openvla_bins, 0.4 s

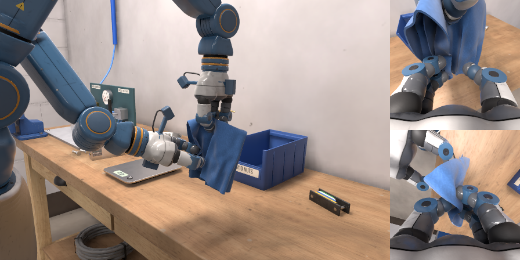R 37 -12 712, -5 99 15, 53 -10 84, 0, tips 0 -7 111, 16 9 114, -17 9 114. L -7 61 708, 86 28 42, 37 21 -90, 24, tips 0 24 115, 15 -23 118, -15 -23 117. Camera 385, 0 -97 -23

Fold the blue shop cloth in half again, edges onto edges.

128 128 128 128 128 128 0 128 128 128 128 128 128 128 128 128 128 128 128 128 128 128 55 128 128 128 128 128 128 128 128 128
